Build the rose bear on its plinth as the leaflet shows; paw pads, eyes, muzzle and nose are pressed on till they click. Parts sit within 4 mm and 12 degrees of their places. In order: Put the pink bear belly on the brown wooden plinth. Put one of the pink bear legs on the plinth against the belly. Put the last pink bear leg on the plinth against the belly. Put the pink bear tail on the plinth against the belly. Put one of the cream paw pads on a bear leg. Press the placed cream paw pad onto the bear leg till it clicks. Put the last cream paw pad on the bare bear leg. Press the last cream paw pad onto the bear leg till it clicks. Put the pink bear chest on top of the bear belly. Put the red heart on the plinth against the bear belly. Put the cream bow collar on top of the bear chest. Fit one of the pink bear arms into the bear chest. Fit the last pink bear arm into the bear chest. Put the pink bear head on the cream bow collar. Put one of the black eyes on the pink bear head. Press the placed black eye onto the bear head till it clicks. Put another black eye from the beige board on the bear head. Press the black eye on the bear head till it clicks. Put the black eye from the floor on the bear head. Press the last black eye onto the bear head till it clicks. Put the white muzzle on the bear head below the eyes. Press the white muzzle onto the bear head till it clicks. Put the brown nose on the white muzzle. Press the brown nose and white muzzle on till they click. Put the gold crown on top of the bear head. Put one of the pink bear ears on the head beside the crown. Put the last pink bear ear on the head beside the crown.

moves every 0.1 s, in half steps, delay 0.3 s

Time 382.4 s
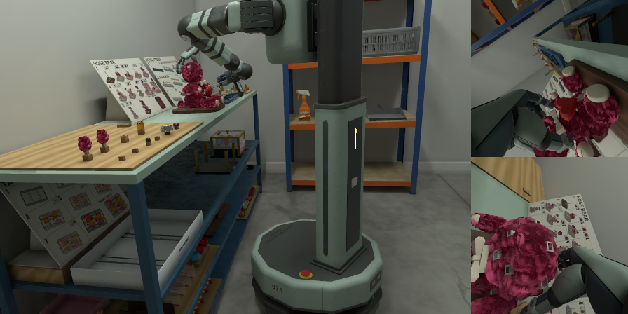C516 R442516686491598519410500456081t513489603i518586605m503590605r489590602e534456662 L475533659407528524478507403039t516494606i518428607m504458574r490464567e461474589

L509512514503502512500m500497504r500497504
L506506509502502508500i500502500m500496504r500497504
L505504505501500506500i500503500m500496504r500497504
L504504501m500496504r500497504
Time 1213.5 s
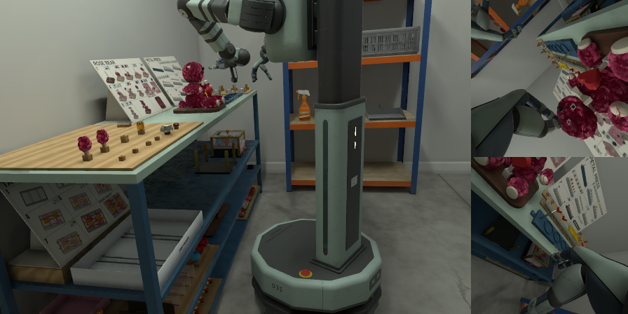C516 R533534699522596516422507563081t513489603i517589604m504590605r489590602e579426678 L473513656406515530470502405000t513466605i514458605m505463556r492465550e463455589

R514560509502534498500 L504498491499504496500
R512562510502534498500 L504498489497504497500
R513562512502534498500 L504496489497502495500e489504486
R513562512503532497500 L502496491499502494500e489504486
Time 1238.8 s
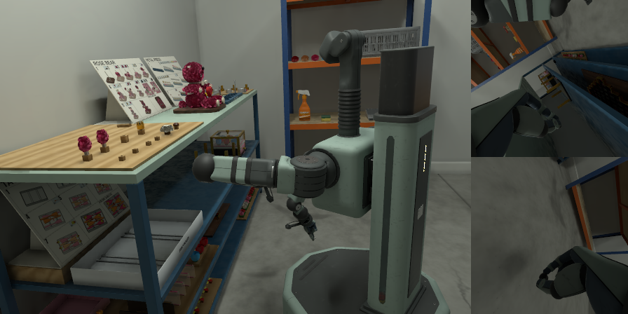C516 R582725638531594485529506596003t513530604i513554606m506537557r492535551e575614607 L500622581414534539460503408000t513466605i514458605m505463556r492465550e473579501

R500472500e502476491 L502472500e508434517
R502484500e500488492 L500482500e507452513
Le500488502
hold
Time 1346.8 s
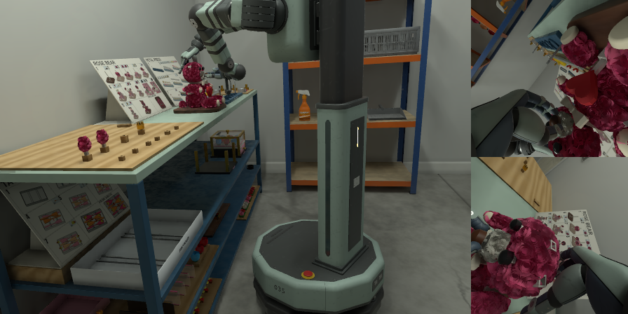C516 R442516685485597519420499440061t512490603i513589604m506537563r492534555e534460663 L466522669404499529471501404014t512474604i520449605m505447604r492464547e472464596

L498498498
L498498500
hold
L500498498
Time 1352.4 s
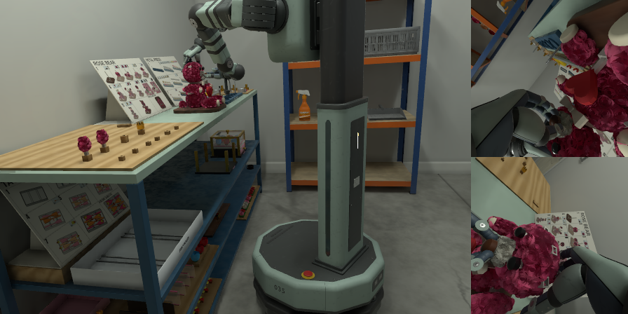C516 R445514684483597519419498441059t512490603i516586605m506537563r492534555e538453666 L466522670404500529471501404012t513473604i520450604m505447604r492464547e471464596

R498510500i501492502 L498500498
R498506498i500494501
R498504498i499495501
Ri498497500
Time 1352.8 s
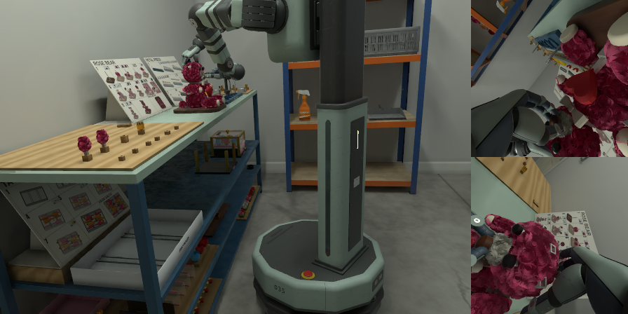C516 R444515685484597518420498440056t512490603i519581606m505537562r492534555e536457664 L466522670404500529471501404012t513473604i520450604m505447604r492464547e471464596

hold
Ri498500500
Ri498501500
hold
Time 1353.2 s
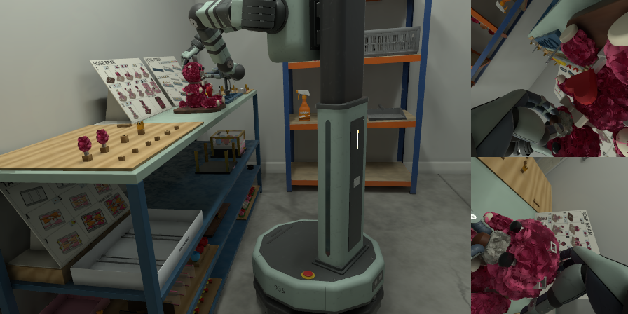C516 R442516685485597519420499440055t512490603i518577607m505537562r492534555e534460663 L466522670404499529471501404012t513473604i520450604m505447604r492464547e471464596

Ri498501500
Ri497501499
Ri498508498
Ri499510498
Ri500509498
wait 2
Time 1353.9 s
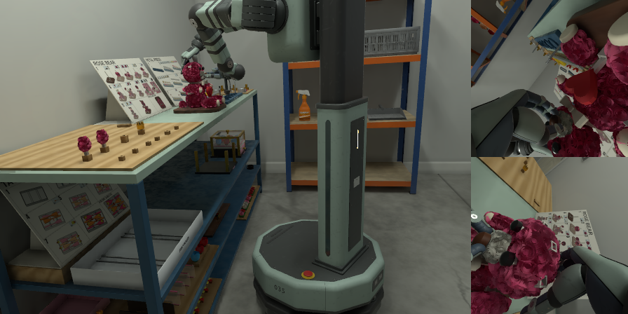C516 R443516685485597519420499440056t512490603i513580606m505537562r492534555e534459663 L466522670404499529471501404012t513473604i520450604m505447604r492464547e471464596

hold
Lt502485495i498506498m500507497
Lt501488497i498505499m500506498
Lt501491497i499503499m500504498
L500498498t501493498m500504499
Lt501494498i500502499m500503499
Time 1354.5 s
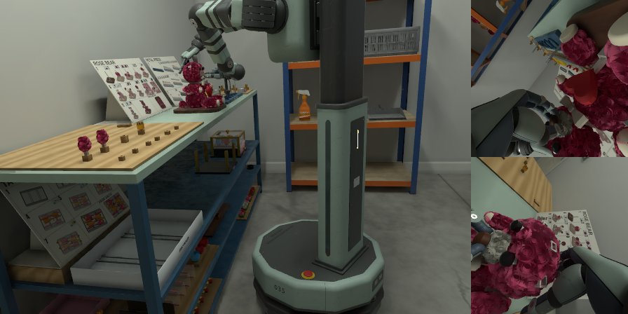C516 R443516685485597519420499440060t512490603i513589604m505537562r492534555e534459663 L466522670404499529471501404012t513473604i520450604m505447604r492464547e471464596

L502498498t500495499i499502500m500503499
L503498497r500500501
L505498497t500496499i499501500m500502499
Lr500500502
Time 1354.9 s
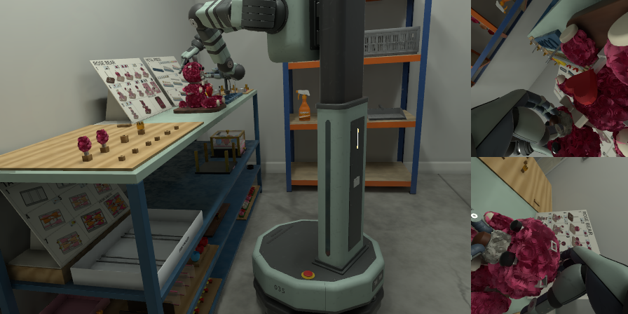C516 R442516685485597519420499440060t512490603i513589604m505537562r492534555e534459663 L466522670404499529471501404014t513474604i520449604m505447605r492464547e471464596

hold
Lt500496499r500501501
Lr500501501
Lt500495499i500503499
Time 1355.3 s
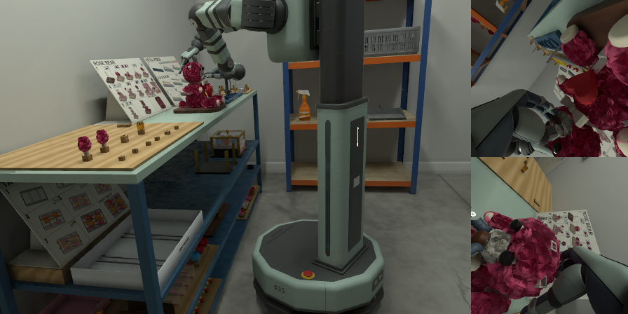C516 R442516685485597519420499440060t512490603i513589604m505537562r492534555e534459663 L466522669404499528471501404015t513475604i520448605m505446605r492464549e471464596

L500500500t500491498i500505499m500505499
L498500498t500490497m500505498r500499499
Lt501490497r500499498
L498498498t501490497i499505498m500506498
L496498499r500499498
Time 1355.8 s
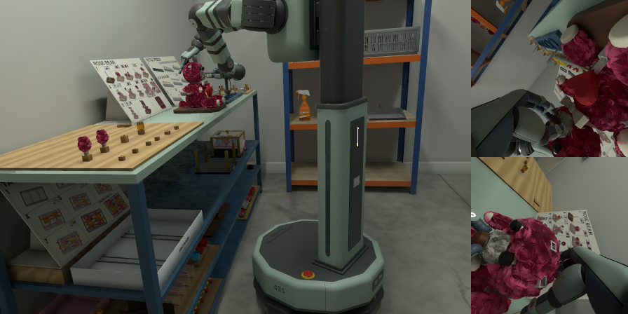C516 R442516685485597519420499440060t512490603i513589604m505537562r492534555e534459663 L466522670404499529471501404014t513474604i520449605m505447605r492465550e471464596

hold
L495500497
hold
L496498499
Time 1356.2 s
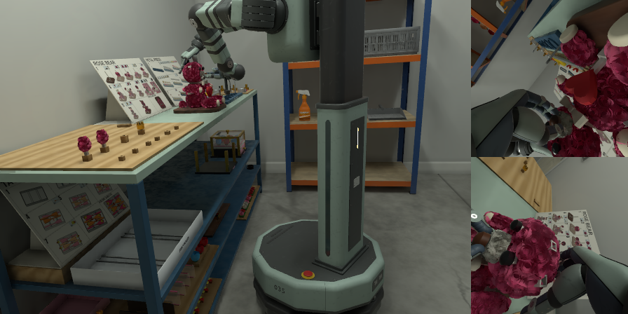C516 R443516685485597519420499440060t512490603i513589604m505537562r492534555e534459663 L466522670404499529471501404013t513474604i520449605m505447605r492464547e471464596

hold
hold
Lt500492498i499504499m500504499
Lt500497500i500501500m500501500
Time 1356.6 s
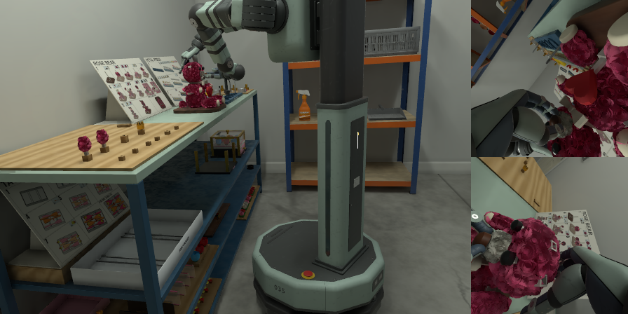C516 R443516685485597519420499440060t512490603i513589604m505537562r492534555e534459663 L466522670404499529471501404013t513474604i520449605m505447605r492463547e471464596

Lt500501500i500499500m500499500
hold
L498498498t500501500i500499500m500499500
Li500499500m500498501
Lt500503500i500496500m500496501
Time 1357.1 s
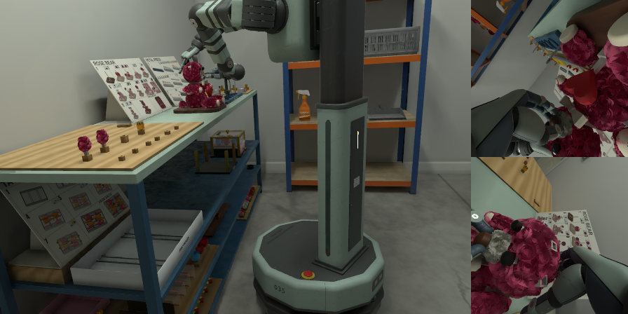C516 R443516685485597519420499440060t512490603i513589604m505537562r492534555e534460663 L466522670404499529471501404015t513475605i521449605m505447605r492463547e471464596

Lm500495501
Lm500495501
Li500499500m500496501
Lm500496501
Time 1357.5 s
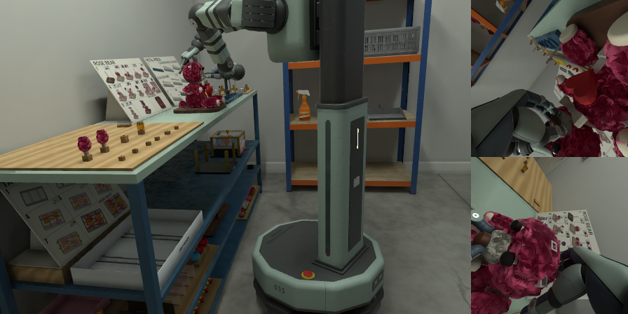C516 R442516685485597519420499440060t512490603i513589604m505537562r492534555e534459663 L465522670404499529471501404018t513477605i521447605m505446604r492463547e471464596

L499498496i500501500
L503498495
L505498497
L505498497i500499500m500501500r500501501
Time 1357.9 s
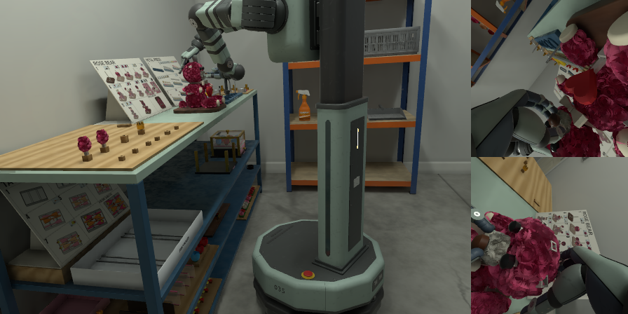C516 R442516685485597519420499440060t512490603i513589604m505537562r492534555e534459663 L465522670404499529471501404023t513479604i521444605m505442605r492463547e471464596

Lm500502500r500501504
L503498497i499498500
Lr500501505
Lr500501504
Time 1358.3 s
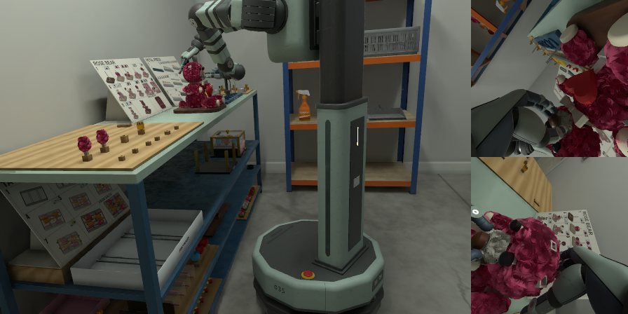C516 R442516685485597519420499440060t512490603i513589604m505537562r492534555e534459663 L466522669404499529471501404024t513479604i521445605m505440605r492464547e471464596

Lt500499500i500501500m500502500r500502504
L500500502t500495500i500504500m500505500r500501503
Lm500505500
Li500504500m500505500
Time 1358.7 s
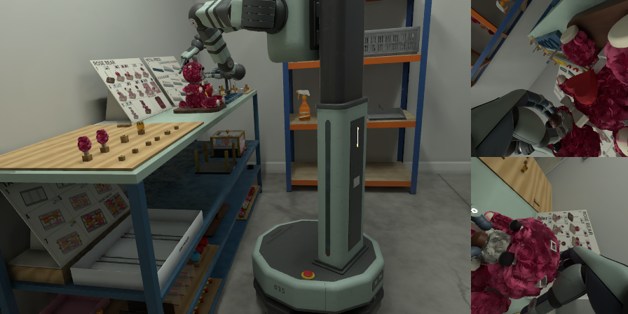C516 R442516685485597519420499440060t512490603i513589604m505537562r492534555e534459663 L466522669404499529471501404024t513479604i520443605m505442605r492465553e471463596

L502498500t500501500i500504500m500501500
Li500504500
Lt500499500i500501500m500501499
Lt501493499m500503499r500500499
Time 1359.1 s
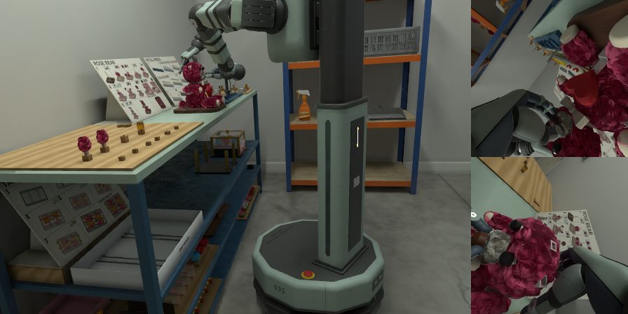C516 R442516685485597519420499440060t512490603i513589604m505537562r492534555e534459663 L466522670404499529471501404017t513476605i520446605m505446606r492466555e471464596

L500498498t501491498i499501499m500504499r500500498
L498498498t501493498
L496498499t500493498i499503499r500500497
L496498499t500493498i500504499m500505498
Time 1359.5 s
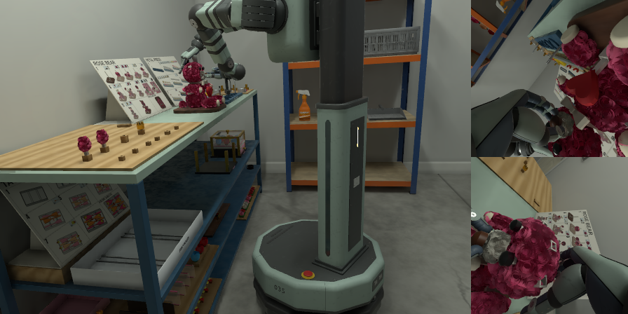C516 R442516685485597519420499440060t512490603i513589604m505537562r492534555e534459663 L466522670404499529471501404017t513476605i520448605m505447605r492466555e471464596

Lt500491498r500500498
Lt500490497i500504499m500506498r500500498
Lt500489497i499504499r500500498
Lr500500498
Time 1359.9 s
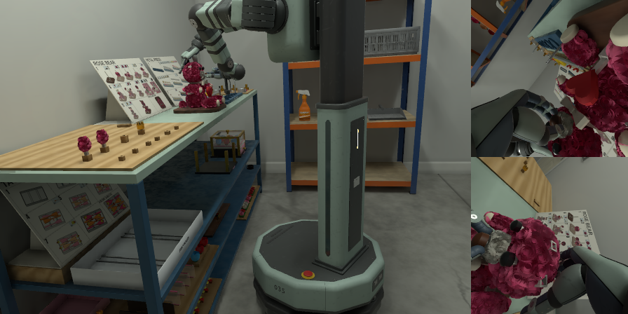C516 R443516685485597519420499440060t512490603i513589604m505537562r492534555e534459663 L466522670404499529471501404015t513475604i520448605m505447605r492466552e471464596

Lr500500498
R505500495 Lr500499498
R509498494
R511496495
R511498495
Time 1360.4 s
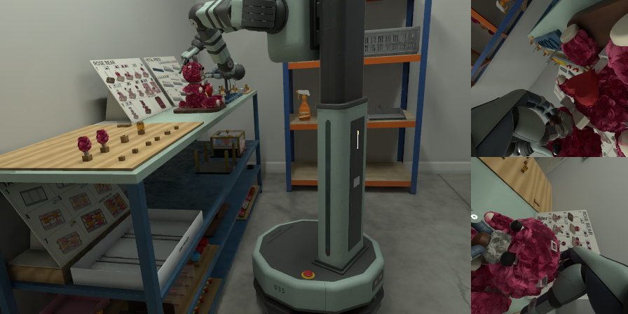C516 R443516685485597519420499440060t512490603i513589604m505537562r492534555e534459663 L466522670404499529471501404015t513475604i520448605m505447605r492466549e471464596

R509500494 Lr500499499
R507500496
R507500494 L496498499
R509500494 L494498499
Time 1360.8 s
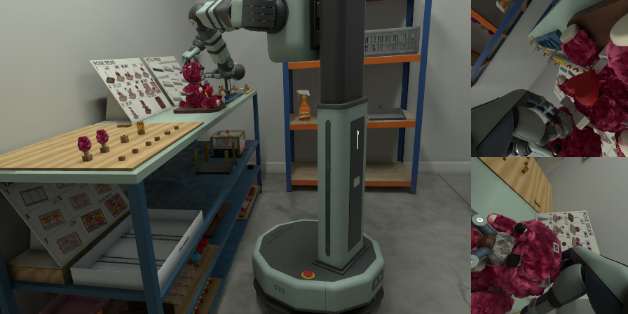C516 R444516685484597519420499440061t512490603i513589604m505537562r492534555e536456664 L466522670404499529471501404015t513475604i520448605m505447605r492465548e471464596

R511500494 L492498500
R511502494 L490498500
R511502494 L488498501
R511504494i502497502 L486498501
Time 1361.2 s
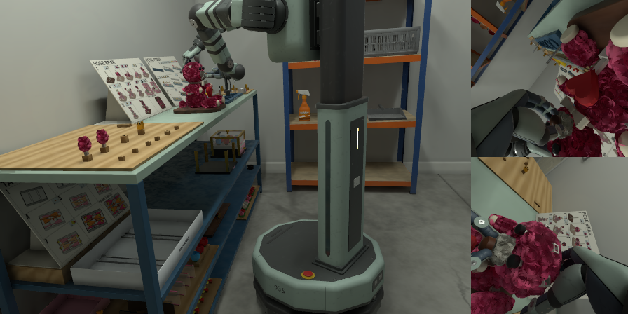C516 R445516685484597519420499440061t512490603i512590603m505537562r492534555e537455665 L466522670404500529471500404015t513475604i520448605m505447605r492464547e471464596

R511506494
Ri503495502m501500500
hold
Ri503495502m500499500
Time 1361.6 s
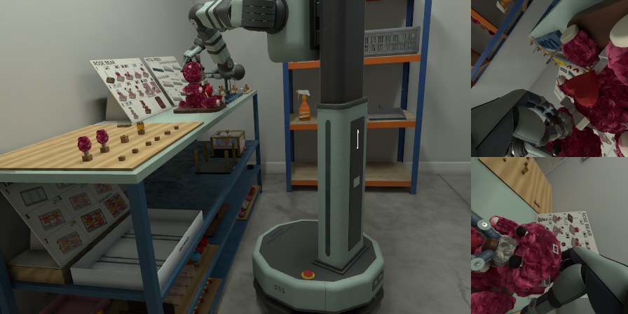C516 R446515684484597519420499441062t512490603i511592603m505537562r492534555e538453666 L466522670404500529471501404015t513475604i520448605m505448604r492464547e471464596

hold
Ri504494503m500499501
hold
Ri504493503 Lt500492498i500503499m500504499
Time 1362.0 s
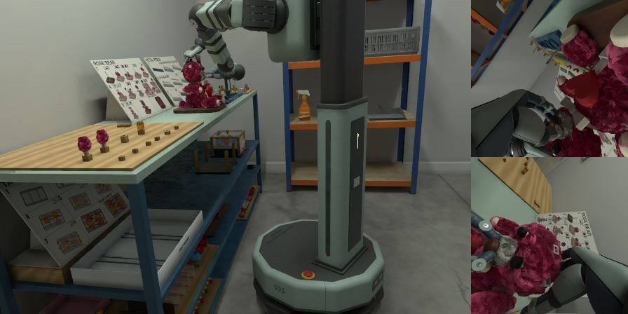C516 R446515684484597519419498441062t512490603i512591603m506537562r492534555e538453666 L466522670404500529471500404014t513475604i520448605m505448605r492464547e471464596

Lt500497500i500501500m500501500
Ri504491503m499500501 Lt500501500i500499500m500499500
Ri505491503m499501501
Ri505491503 Lt500501500i500499500m500499500
Lt500502500i500499500m500498501
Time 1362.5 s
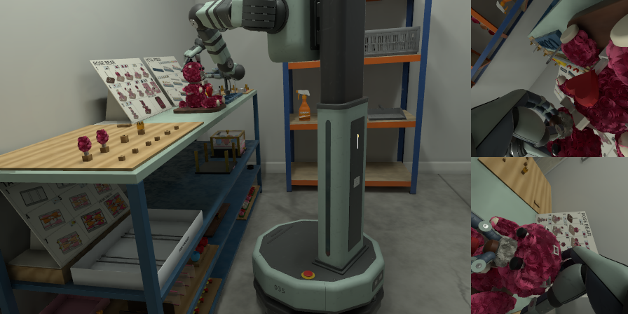C516 R446515684484597519419498441062t512490603i512592603m506536562r492534555e538453666 L466522670404500529471501404015t513475604i520448605m505447604r492464547e471464596

Lt500504500i500497500m500496501
Lt500509500i500492500m500491501r500501502
Ri504492503 Lt500510500m500489502r500501504
Ri504491503 Lm501488503r500502505
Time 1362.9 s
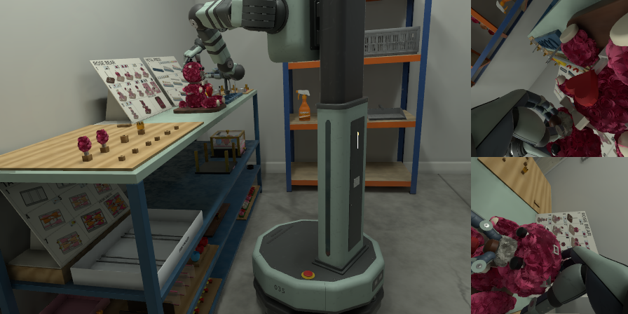C516 R446515684484597519419498441061t512490603i512589603m505536563r492534555e538453666 L465522670404500529471501404017t513476604i520447605m505447604r492464547e471464596

Ri504490503 Lt500501500m501488503r500501505
Ri503488503 Li500499500m501488504r500501504
Ri503488503 L492498502r500500503
Ri503487503m501500500 Lt500498500m501488504
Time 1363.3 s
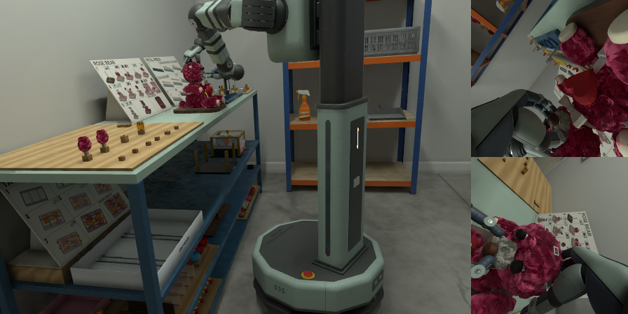C516 R446515684484597519419498441061t512490603i513590603m505537563r492534555e538453666 L465522670404500529471501404032t513485604i520439605m505442603r492466551e471464596

Ri503487503 Lm501488505
Lm501487505
Rm500500499 Lm501486505
Lm501486505
Lm501486505
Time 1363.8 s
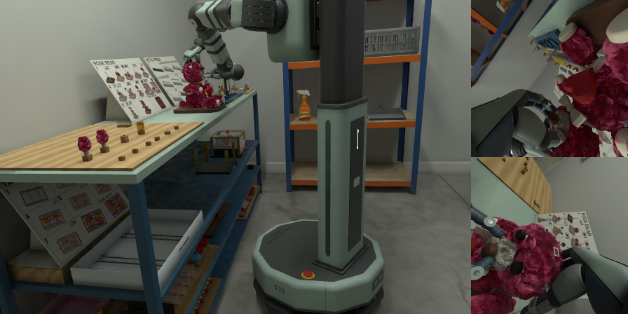C516 R446515684484597519419498441060t512490603i513587604m506537563r492534555e538453666 L465522670404500529471501404031t513483604i520439605m505441603r492466555e471464596

Lm500501500
Lt500496500i500502500m499508497
Lt501490499i500505499m499512496r500500499
Lt501489498m499509497r500500497
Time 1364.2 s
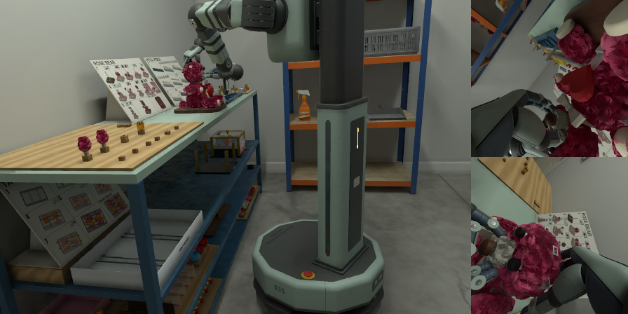C516 R446515684484597519420498441058t512490603i513584605m506537562r492534555e538452666 L464522671404499529471501404038t513484604i520438605m506428608r492466555e471464596

Lt501489498i499506499
Lt501488498i499507499
Lt500489498i499506499r500500498
Lt500490498m500503499r500500498
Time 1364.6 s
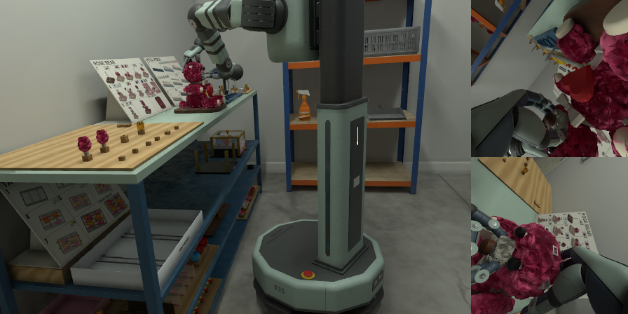C516 R446515684484597519420498441058t512490603i513583605m506537562r492534555e538452666 L464522670404499529471501404033t513483604i520438605m505437605r492466554e471464596

Lt500492498i499505499m500502499r500500498
Lt500493499i499504500m500502500r500500498
Lt500494499m500501500r500499498
hold
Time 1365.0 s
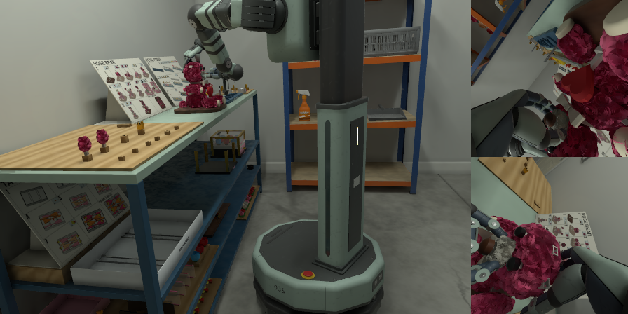C516 R446515684484597519420498441058t512490603i513583605m506537562r492534555e538452666 L464522670404499528472501404032t513482604i520438605m505437605r492466551e471464596

Li500504499r500499499
Lt500495499i500503499r500499500
Lm500501500r500500501
hold
Lt500493499i499504499
Lt500492499i499505499m500503499
Lt500491499r500499499
Lr500499498
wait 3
Lt500493499m500502500
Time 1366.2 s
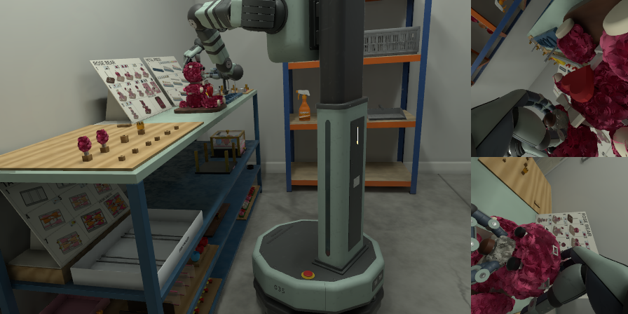C516 R446515684484597519420498441058t512490603i513583605m506537562r492534555e539452666 L464522670404499529471501404033t513483604i520438605m505437605r492464549e471464596

Li500504500m500501500
hold
Lt499494499r500500501
hold
Lt499495499i499503499
Lt500496500m501500500r500501501
Lr500501502
Lt500495499i500503500
Lt500493499m500501500
Lt500494499
Ri502491502 Lr500500499
hold
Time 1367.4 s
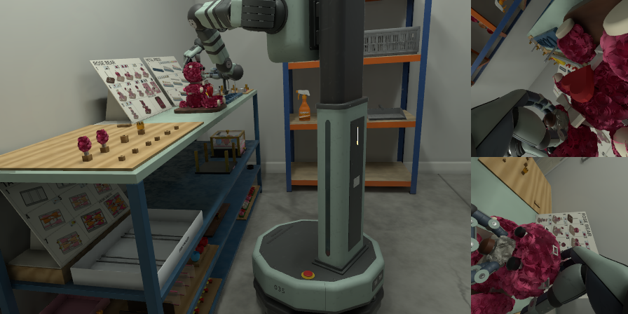C516 R446515684484597519420498441058t512490603i513583605m506537562r492534555e539452666 L464522670404499529471501404033t513483604i520438605m506436605r492465550e471464596

Lt499495499
Rm500500501
Lr500500501
Ri503492502m499500501
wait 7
Rm501500500
hold
Lt501495499
hold
hold
Lt500494499i499504499
Lt500493499r500500499
hold
Lt500492499i500504499m500502499
Lr500499498
Rm499500500 Lt500491499i500505500
hold
hold
hold
Lt500494499i499504499m500501500
Lt500496499i499503499r500500501
Lt500497499i499502499m500500501r500501502
Lr500501503
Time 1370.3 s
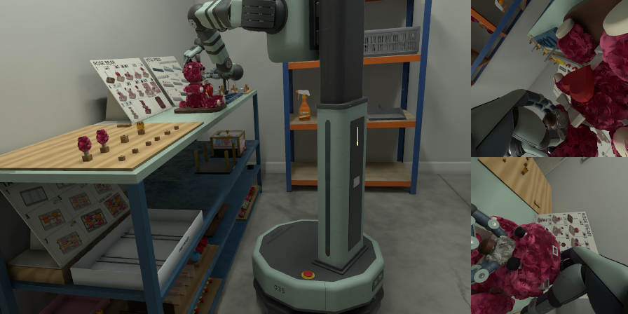C516 R446515684484597519420498441058t512490603i513583605m505537563r492534555e538452666 L464522670404499529471501404033t513483604i520438606m506437605r492464548e471464596

Rm501500499 Lt500494500i500504500m500501500
Lt500492499m500503499r499500500
Lt500490499i500505500r500499498
Lt500492498
Lt500494499i499503499m500501500
Rm500500501 Lt500496499
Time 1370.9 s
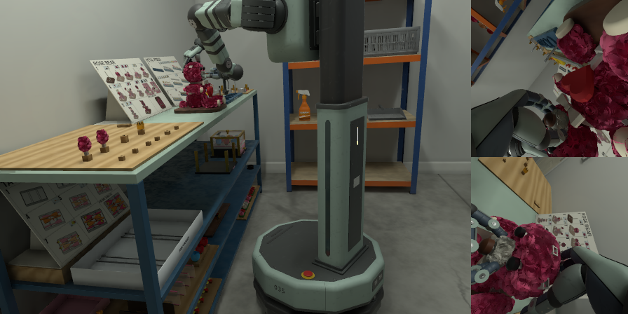C516 R446515684484597519420498440058t512490603i513583605m505537562r492534555e538452666 L464522670404499529471501404033t513483604i520438606m506437606r492465551e471464596

Lt500497500m499500500r500501501
Lt500496500r500501502
Lt500494499m500501499
Rm499500501 Lt500493499m500502499
Lr500500499
Lt500493499i500504500
Ri503492502 Lt500492499m500502500r500499498
hold
Lt500493499
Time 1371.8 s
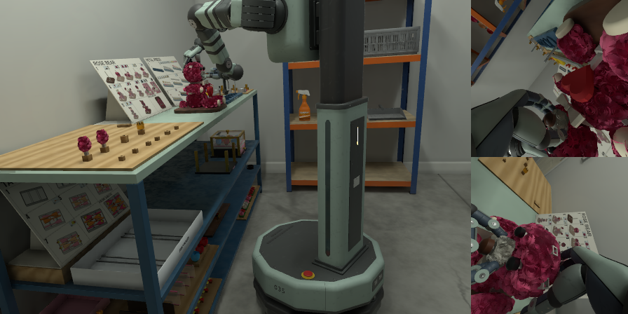C516 R446515684484597519420498441058t512490603i513583605m505536563r492534555e539452666 L464522670404499529471501404033t513483604i520438605m505437605r492465550e471464596

Lt499495499i499503499
Rm500501500 Lt499496499m500501499r500501501
Lt499497500i500502500r500501502
Rm501500499 Lt500496500
Ri503491502 Lt500492499i500504500m500502500
Lr500500499
Lt500494499m500501500
Lt500495499i499503499
Lt500497499i499502499m501500500r500500501
Rm500500501
Lt499496499r500500502
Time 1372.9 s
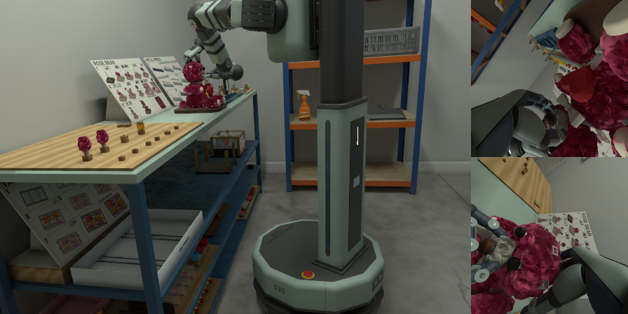C516 R446515684484597519420498441058t512490603i513583605m506537562r492534555e539452666 L464522670404499529471501404033t513483604i520438605m505437605r492465549e471464596

Lt500492499i500505500m499502500r500500501
Lt500488498i500506499m499504499r500499499
Li500507499r500500498
Rm499501500 Lt500489498i499506499
Lt500491499i499505500m500502500r500499498
Lt500492499i499505499r500499498
Lt499493499i500504499
Lt499494499m500501500
Rm500500501 Lt499496499i500503499r500501501
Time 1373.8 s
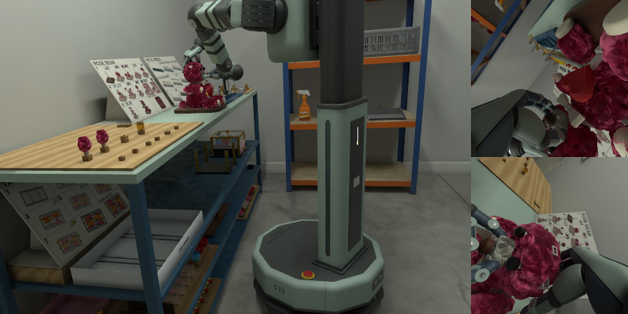C516 R446515684484597519420498441058t512490603i513583605m505537562r492534555e539452666 L464522670404499529471501404032t513483604i520438605m505437605r492465549e471464596

Rm500499501 Lr500501503
Li499502500m501500500
Lt499493499i499503500m500501500
Rm501500500 Lt500491499i499504500m500502500
Li500505499m500503499r500499498
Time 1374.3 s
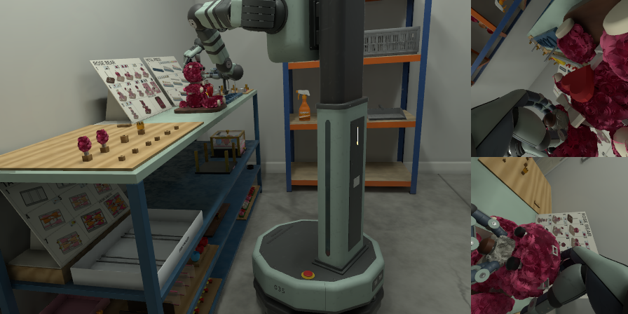C516 R446515684484597519420498441058t512490603i513583605m505537563r492534555e539452666 L464522670404499529471501404033t513484604i520438605m505437605r492465549e471464596

hold
Lt500493499m500502499
Rm500500499 Lt499494499i499503500m500501500
Lr500501501
Lt499495499
Lm500501500
R506506499m499500500 L502498500r500500501
R504506499 Lr500500501
